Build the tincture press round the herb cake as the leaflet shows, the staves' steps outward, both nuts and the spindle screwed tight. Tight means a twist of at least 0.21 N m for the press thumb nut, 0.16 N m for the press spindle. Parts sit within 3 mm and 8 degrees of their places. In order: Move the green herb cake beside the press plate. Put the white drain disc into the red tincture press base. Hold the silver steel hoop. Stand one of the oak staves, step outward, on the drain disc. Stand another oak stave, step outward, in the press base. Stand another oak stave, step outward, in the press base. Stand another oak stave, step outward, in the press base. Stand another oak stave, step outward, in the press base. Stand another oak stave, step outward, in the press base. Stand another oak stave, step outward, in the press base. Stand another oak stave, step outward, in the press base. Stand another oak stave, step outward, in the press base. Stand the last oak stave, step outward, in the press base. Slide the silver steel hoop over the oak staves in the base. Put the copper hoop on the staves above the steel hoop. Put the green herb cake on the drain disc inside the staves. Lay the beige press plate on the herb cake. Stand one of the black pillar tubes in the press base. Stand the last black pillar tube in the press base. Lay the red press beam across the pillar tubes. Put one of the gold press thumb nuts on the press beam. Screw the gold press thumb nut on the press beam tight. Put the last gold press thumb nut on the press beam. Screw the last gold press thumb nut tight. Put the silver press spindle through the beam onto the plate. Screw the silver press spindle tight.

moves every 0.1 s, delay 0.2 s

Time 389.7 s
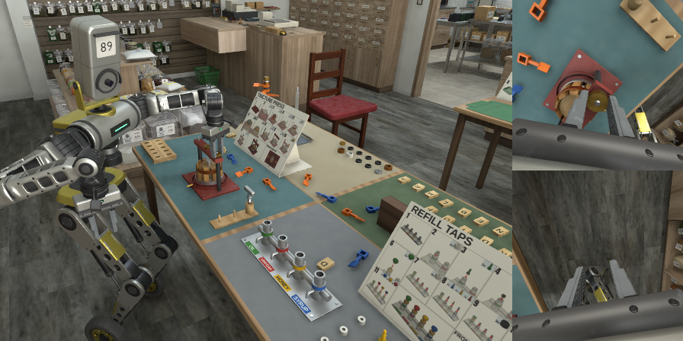C528 R396660455500600500418500443038e327627449 L462660576500600500442500419030e448621645

L499500501500535500500
L500500501500528500500
hold
hold
hold
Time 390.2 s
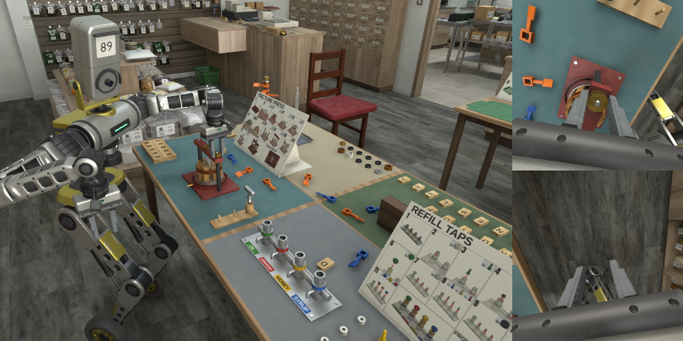C528 R396660455500600500418500443038e327627449 L462660576500600500418500442030e448622645

L500500501501508500500
L500500501501517500500
L500500501500520500500
L499500500500521500500e501510498
L500500501500517500500e503524493
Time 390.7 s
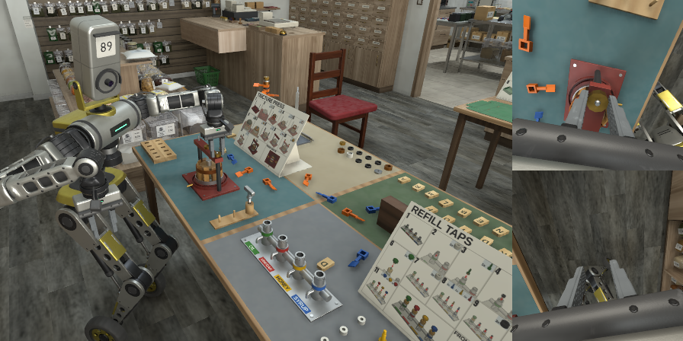C528 R396660455500600500418500443038e327627449 L462660576500600500411500454030e448622644

hold
hold
hold
L500500501500500500514
L500500501500500500511
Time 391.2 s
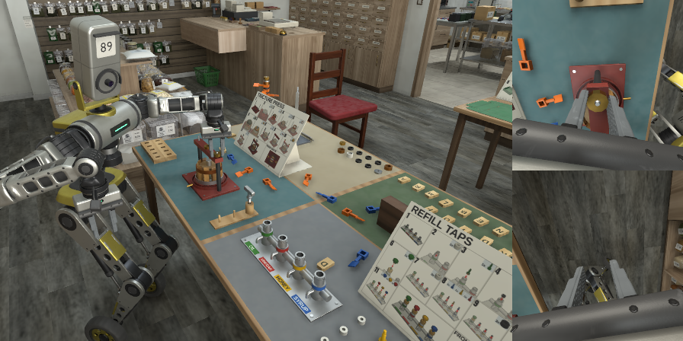C528 R396660455500600500418500443038e327627449 L462660576500600500403500475030e449628643

L500500500500499500500
Re501500500 L500500499500490500500e500494501
L500500499500478500500e499484503
L500499500500464500500e497473506
L500499500500454500500e497477505
